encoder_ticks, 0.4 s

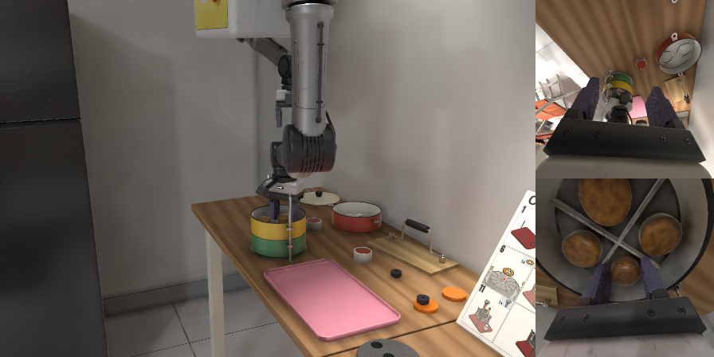R joints -2 8 -74 89 0 -80 34, 116 48 86, 0 0 -100, -66 76 0, 46. L joints 57 65 -109 136 48 -63 -45, 233 252 303, -8 -12 -99, 82 -57 0, 70. Torso joints 622. Base. Camera -415 -1140 562, 36 89 -27, 93 -38 -1
2022,2139,1201,3056,2050,1134,2431,46,2694,2793,806,3597,2593,1327,1540,70,622,0,0,2048

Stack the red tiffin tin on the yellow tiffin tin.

2019,2147,1203,3096,2050,1104,2430,54,2679,2753,816,3577,2580,1317,1590,30,622,0,0,2048
